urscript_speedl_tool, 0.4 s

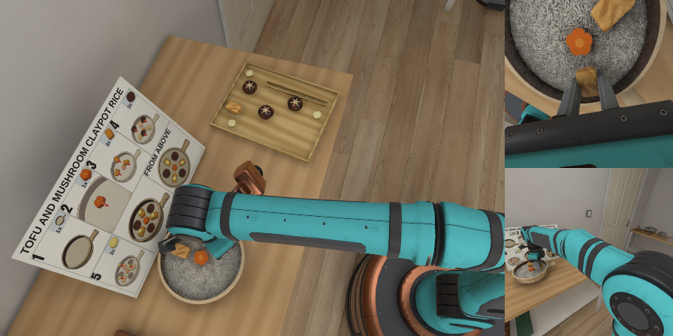R -146 817 180, 1 100 0, -65 0 76, 25. Camera 898, -7 91 40, 100 8 0

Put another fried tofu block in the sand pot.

speedl(in_tool([0.000, -0.001, 0.022, 0.00, 0.00, 0.00]), a=5)
rq_move(202)
